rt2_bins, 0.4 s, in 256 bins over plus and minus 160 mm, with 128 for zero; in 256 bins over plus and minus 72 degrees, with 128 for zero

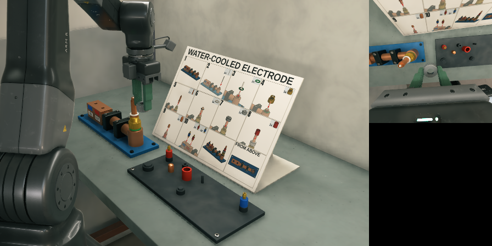R 481 202 172, 0 0 -100, -17 -99 0, 35. Base. Camera -155 -508 555, 68 60 -42, 66 -75 0

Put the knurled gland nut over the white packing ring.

0 149 176 147 128 128 128 255 128 128 128
